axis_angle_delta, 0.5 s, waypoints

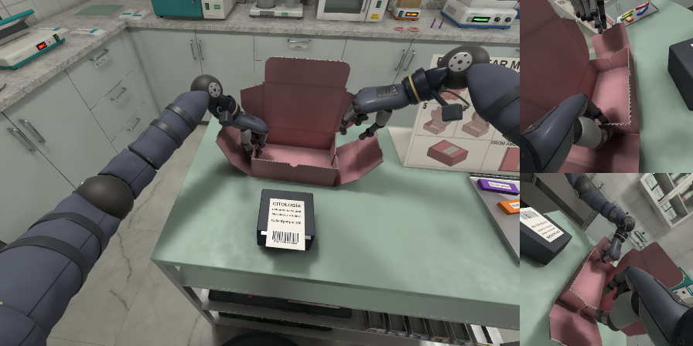R 575 -230 1016, 14 13 -98, 20 97 16, 17, tips 15 24 124, 15 69 125, 6 44 74, -10 40 66, -22 39 59. L 611 13 909, -15 -3 -99, -33 95 2, 0, tips 11 -40 124, 17 -50 125, 6 -45 63, -10 -42 53, -22 -42 50. Base. Head 0 49. Camera 122 0 1381, 66 0 -75, 0 -100 0

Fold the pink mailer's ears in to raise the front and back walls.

right position: -1.1 -1.4 2.8; rotation: 0.80 0.58 -0.15 8.9; gripper: 1.7; thumb: 0.0 0.0 0.0; index: 0.0 0.0 0.0; middle: 0.0 0.0 0.0; ring: 0.0 0.0 0.0; little: 0.0 0.0 0.0
left position: 0.1 0.3 -2.0; rotation: 0.37 0.93 0.03 2.8; thumb: 0.7 -2.5 -1.1; index: 0.5 2.3 -1.2; middle: 0.0 0.0 0.0; ring: 0.1 0.0 0.3; little: 0.1 0.1 0.1
base: 0.0 0.0 0.0
head: 0.1 -0.1
